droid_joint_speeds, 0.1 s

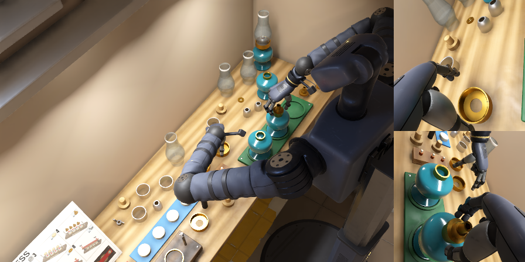R joints 85 62 -116 119 73 -28 -4, 416 -170 157, 0 0 -100, 43 90 0, 51, tips 15 14 125, 23 79 125, 6 80 125, -10 40 66, -21 39 59. L joints 58 35 -92 93 41 -38 34, 527 67 65, 0 0 -100, -75 66 0, 96, tips 15 12 123, 23 -106 124, 6 -106 125, -10 -40 66, -21 -39 59. Torso joints 857. Base. Camera -246 708 1479, 50 -34 -79, -68 -73 -11

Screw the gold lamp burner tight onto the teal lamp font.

[-0.11, -0.12, 0.20, -0.37, 1.56, -0.33, -2.24, 0.47, 0.000, 0.000, 0.000, 0.000, 0.000, 0.000, 0.000, 0.000, 0.000, 0.000, 0.000, 0.000, 0.000, 0.000, 0.000, 0.00, 0.00, 0.00, -0.01, 0.01, 0.00, 0.00, 0.00, 0.000, 0.000, 0.000, 0.000, 0.000, 0.000, 0.000, 0.000, 0.000, 0.000, 0.000, 0.000, 0.000, 0.000, 0.000, 0.000, 0.000, 0.000, 0.00]
